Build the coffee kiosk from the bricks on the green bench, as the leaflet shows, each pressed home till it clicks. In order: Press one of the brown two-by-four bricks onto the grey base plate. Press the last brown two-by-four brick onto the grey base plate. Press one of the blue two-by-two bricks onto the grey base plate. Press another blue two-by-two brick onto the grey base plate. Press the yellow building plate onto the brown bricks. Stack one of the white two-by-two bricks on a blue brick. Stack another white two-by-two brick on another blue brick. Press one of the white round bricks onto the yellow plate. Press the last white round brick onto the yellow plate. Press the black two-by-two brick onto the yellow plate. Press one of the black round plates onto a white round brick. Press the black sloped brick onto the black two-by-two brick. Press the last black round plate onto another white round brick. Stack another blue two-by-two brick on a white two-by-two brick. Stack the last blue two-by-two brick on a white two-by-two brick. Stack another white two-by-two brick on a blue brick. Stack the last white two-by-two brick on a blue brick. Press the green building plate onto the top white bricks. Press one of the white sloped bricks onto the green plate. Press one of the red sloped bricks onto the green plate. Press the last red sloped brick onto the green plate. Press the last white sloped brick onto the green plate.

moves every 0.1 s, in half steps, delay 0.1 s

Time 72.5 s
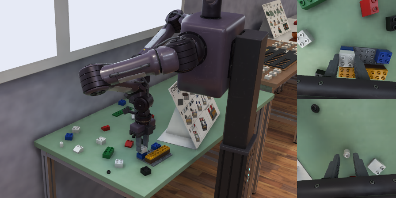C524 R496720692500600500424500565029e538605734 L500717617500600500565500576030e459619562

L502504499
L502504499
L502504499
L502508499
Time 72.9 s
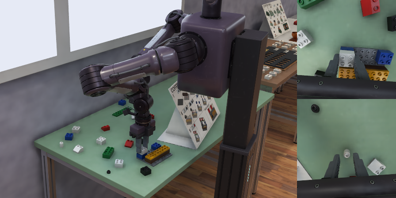C524 R496720692500600500424500565029e538605734 L500718617500600500565500576030e459619562

L502514499
L502514499
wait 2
L502504499
L502500499500500500510
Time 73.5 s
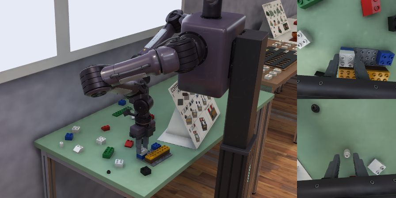C524 R496720692500600500424500565029e538605734 L500719617500600500565500576030e459620562

hold
hold
hold
hold
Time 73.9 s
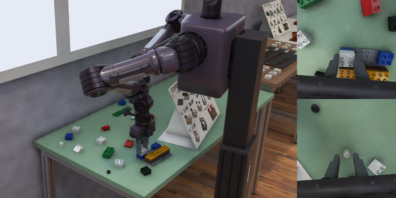C524 R496720692500600500424500565029e538605734 L500719617500600500565500576030e459620562

hold
L502496499
L502484499
L499472498500498500500
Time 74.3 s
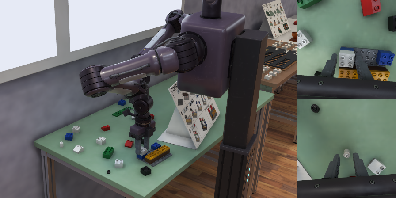C524 R496720692500600500424500565029e538605734 L500719617500600500565500576040e459620562

L493468494500494500500
L485470487500486500504
L473478479500476500500
L465488472500470500500
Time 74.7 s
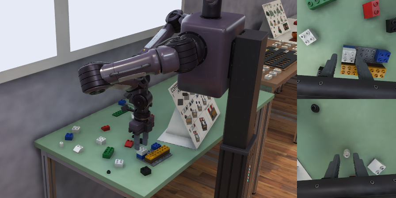C524 R496720692500600500424500565029e538605734 L498712616500600500561500579040e459616559

L461498467500466500500
L459506468500466500500
L457516469500466500500
L460522470500464500500
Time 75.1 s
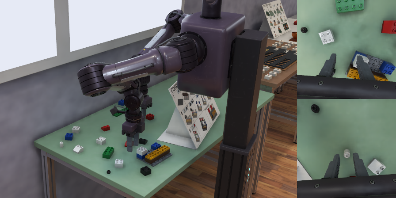C524 R496720692500600500424500565029e538605734 L489712610500600500540500592044e461613548

L460526470500464500500
L463526471498468501500
L469522477498474501500
L482518484501484502500
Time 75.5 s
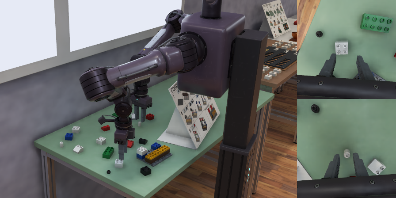C524 R496720692500600500424500565029e538605734 L479717604500600500514500599044e464614540

L491510491501492502500
hold
hold
hold
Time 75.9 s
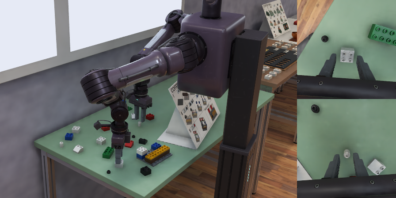C524 R496720692500600500424500565029e538605734 L477720601500600500506500600044e466614537

hold
hold
L503498503
hold
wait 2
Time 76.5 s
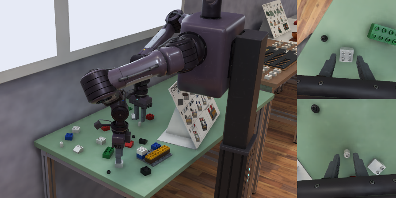C524 R496720692500600500424500565029e538605734 L477720602500600500506500600044e465614538

L502510499
L500520500
L502522499
L502518499
